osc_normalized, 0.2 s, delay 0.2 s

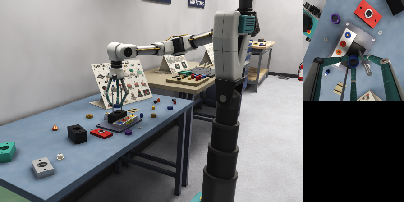R 561 135 106, 0 0 -100, 99 12 0, 30, tips 0 -22 198, 18 10 199, -19 11 199. Base. Camera -397 1136 548, 56 -77 -29, -80 -59 3

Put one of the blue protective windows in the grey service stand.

[0.000, 0.000, 0.000, 0.000, 0.000, 0.000, 0.82, 0.000, 0.000, 0.000, 0.000, 0.000, 0.000, 0.000, 0.000, 0.000, 0.000, 0.000, 0.000]
